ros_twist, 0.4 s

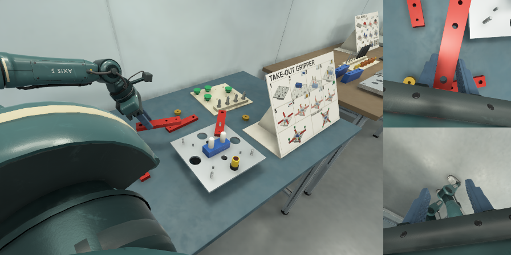R 310 -421 167, 0 0 -100, -68 -73 0, 60. L 294 543 126, 36 -16 -92, -41 -91 0, 31. Base. Head 50 40. Camera 84 65 524, 49 59 -64, 76 -64 0

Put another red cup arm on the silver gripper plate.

right_twist: {linear: {x: 0.000, y: 0.000, z: 0.000}, angular: {x: 0.00, y: 0.00, z: 0.00}}
right_gripper: {position: 0.060}
left_twist: {linear: {x: 0.059, y: -0.119, z: 0.015}, angular: {x: 0.00, y: 0.00, z: -1.06}}
left_gripper: {position: 0.000}
cmd_vel: {linear: {x: 0.000, y: 0.000}, angular: {z: 0.000}}
head: {pan: 0.00, tilt: 0.00}
